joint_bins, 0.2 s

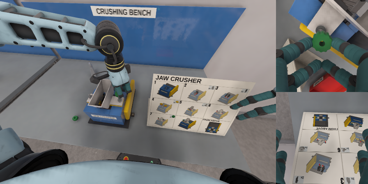R joints 90 99 -56 131 113 -115 -53, 284 -369 271, 0 0 -100, 0 100 0, 112, tips 19 -66 131, 19 66 131, -19 66 131, -19 -66 131. L joints -45 144 63 119 -58 75 106, 373 100 217, 1 -1 -100, 82 57 0, 23, tips 19 19 131, 19 -20 131, -19 -7 127, -19 7 127. Torso joints 631. Camera 127 5 543, 60 5 -80, 9 -100 0

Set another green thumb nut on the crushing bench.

128 128 128 128 128 128 128 255 128 128 128 128 128 128 128 128 128 128 128 128 133 122 136 122 135 143 104 17 128 128 128 128 127 129 128 127 127 128 129 129 128
